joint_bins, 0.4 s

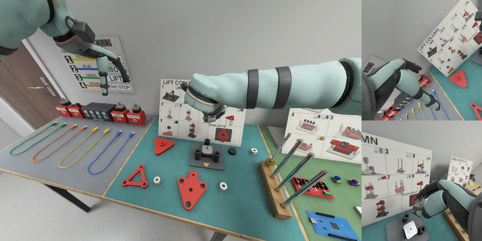R joints 124 35 -89 94 -143 111 -73, 568 7 195, 31 25 -92, 63 -77 1, 24, tips 12 20 104, 20 55 105, 5 59 105. L joints 110 89 -53 107 131 -115 85, 484 286 342, 0 0 -100, -100 0 0, 81, tips 13 10 103, 18 -89 104, 3 -90 105. Torso joints 184. Base. Camera 191 22 464, 77 20 -60, 22 -97 -4

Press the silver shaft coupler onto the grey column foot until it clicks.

130 74 121 105 127 150 163 28 128 128 128 128 128 128 128 128 128 128 128 128 128 128 128 128 255 128 128 128 128 128 128 128 128 128 129 128 128 128
